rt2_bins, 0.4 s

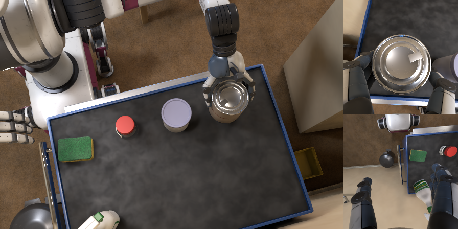R 460 3 1256, 0 0 -100, 0 100 0, 126, tips 0 -75 145, 23 74 147, 0 74 147, -23 74 147. L 447 568 1043, 62 0 -79, 1 -100 0, 93, tips 0 56 145, 23 -52 147, 0 -54 147, -23 -50 146. Camera 691 338 2023, -23 6 -97, 26 97 0

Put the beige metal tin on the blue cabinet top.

0 128 128 128 128 128 128 0 128 128 128 128 128 128 128 128 128 128 128 128 128 127 127 128 128 128 78 128 149 129 128 116 128 128 117 128 128 117 128
